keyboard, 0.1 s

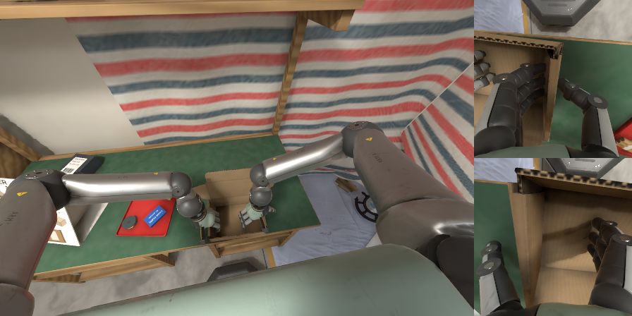R 87 728 254, 3 100 1, -95 3 -31, 126, tips 0 -90 137, 23 65 147, 0 62 147, -23 64 147. L -114 705 211, 15 99 2, -98 15 -14, 14, tips 0 14 142, 23 -18 146, 0 -18 145, -23 -18 146. Base. Head -10 50. Camera 1490, 0 77 64, 100 0 0

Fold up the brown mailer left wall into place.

R> index 0 4 -2 middle 0 3 -1 L> x14
